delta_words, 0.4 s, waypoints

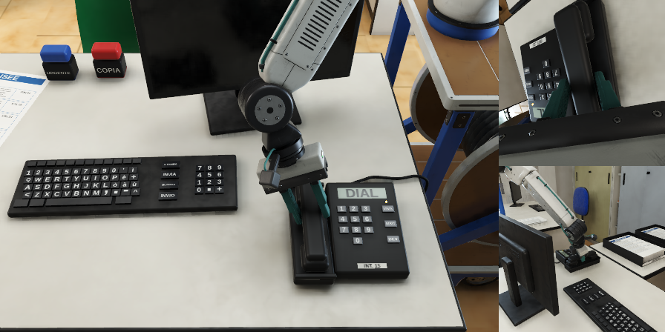R 112 708 509, 39 85 -35, -91 41 0, 39. Camera 768, 0 75 66, 100 0 0

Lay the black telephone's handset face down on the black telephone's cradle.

R down 4 tipaway 0 open 11
